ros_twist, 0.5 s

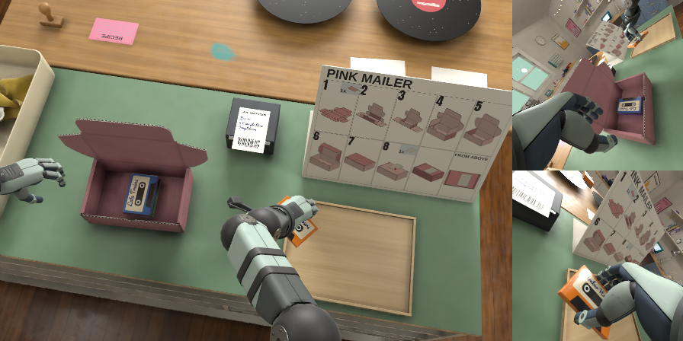R 529 -341 101, 0 0 -100, 65 -76 0, 59, tips 12 3 104, 18 74 105, 3 75 105, -11 75 102. L 548 145 211, 4 -16 -99, -65 75 -14, 40, tips 13 -12 105, 18 -64 105, 3 -66 105, -10 -66 102. Base. Camera 224 -263 1100, 38 0 -92, 1 -100 1

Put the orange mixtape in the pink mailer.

right_twist: {linear: {x: 0.034, y: 0.201, z: 0.013}, angular: {x: 0.00, y: 0.00, z: 0.63}}
right_gripper: {position: 0.044}
right_thumb: {thumb_x: 0.000, thumb_y: 0.000, thumb_z: 0.000}
right_index: {index_x: 0.000, index_y: 0.000, index_z: 0.000}
right_middle: {middle_x: 0.000, middle_y: 0.000, middle_z: 0.000}
right_ring: {ring_x: 0.000, ring_y: 0.000, ring_z: 0.000}
left_twist: {linear: {x: 0.048, y: -0.033, z: 0.083}, angular: {x: -0.01, y: 0.11, z: 0.42}}
left_gripper: {position: 0.035}
left_thumb: {thumb_x: 0.000, thumb_y: -0.008, thumb_z: 0.000}
left_index: {index_x: 0.000, index_y: -0.001, index_z: 0.000}
left_middle: {middle_x: 0.000, middle_y: 0.001, middle_z: 0.000}
left_ring: {ring_x: 0.000, ring_y: 0.000, ring_z: 0.000}
cmd_vel: {linear: {x: 0.000, y: 0.000}, angular: {z: 0.000}}
